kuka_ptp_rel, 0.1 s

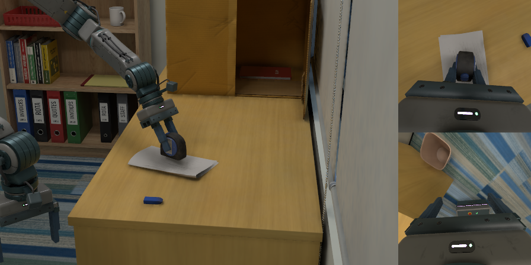R joints 59 -23 5 -13 -66 26, 691 69 40, 0 0 -100, 0 -100 0, 110. L joints -15 50 93 38 -46 22, 477 586 57, 52 13 -85, 25 -97 1, 32. Torso joints 842. Camera 1751 -306 720, -73 57 -37, 61 79 0

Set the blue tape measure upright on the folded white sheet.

R: PTP_REL {A1 0.09, A2 0.00, A3 -0.17, A4 0.02, A5 0.09, A6 0.03}
L: PTP_REL {A1 0.31, A2 -0.62, A3 -0.80, A4 -0.05, A5 0.32, A6 -0.80}
L: GRIP(0.8)
